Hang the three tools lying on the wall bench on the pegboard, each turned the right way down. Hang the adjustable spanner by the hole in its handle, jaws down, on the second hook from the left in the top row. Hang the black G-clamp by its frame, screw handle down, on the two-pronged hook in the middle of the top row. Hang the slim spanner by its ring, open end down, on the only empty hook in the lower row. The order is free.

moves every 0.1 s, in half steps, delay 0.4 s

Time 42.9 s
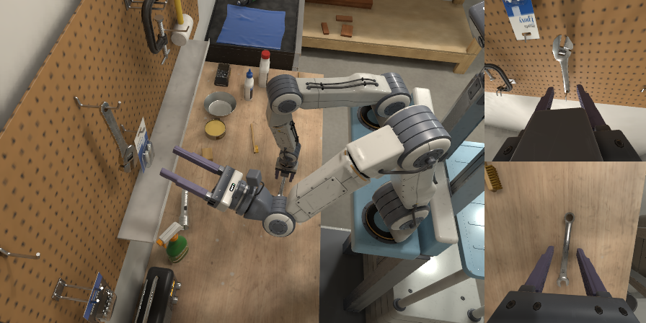C557 R549832445503599513597500476046e533697434 L465658351410471533465500406046e577630347

R505510504500502500500
R505512504
R504514503
R503514501
R501514502
R501514502
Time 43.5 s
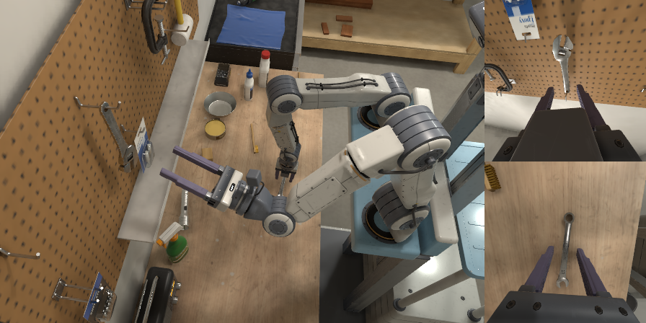C557 R549833445503599513597500476046e533698434 L465658351410471533465500406046e577630347

R500512500
R500500500
hold
hold
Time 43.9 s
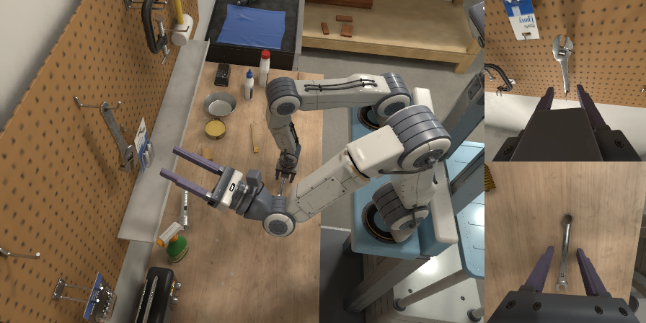C557 R550835445503599513597500476046e532701435 L465658351410471533465500406046e577630347

hold
hold
hold
R500500500500500500460
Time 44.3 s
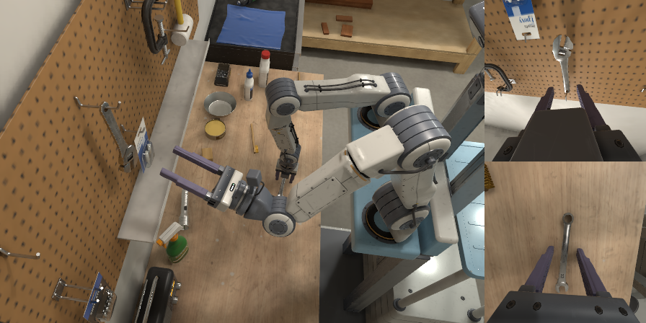C557 R550835445503599513597500476046e532701435 L466658351410471533465500406046e577630347

R500500500500500500460
R500500500500500500463
hold
hold
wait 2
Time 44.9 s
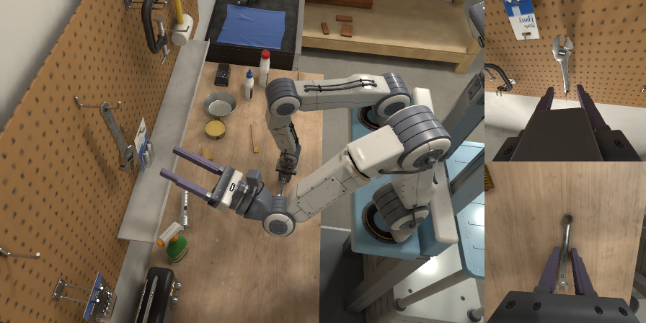C557 R550835445503599513597500476013e532701435 L465658351410471533465500406046e577630347

hold
hold
R500502500
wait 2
R495478503504492503500
R489450506506484506500
R476412511509472509500
R466386513511462512500
R453370518513456516500
R445364520513454516500
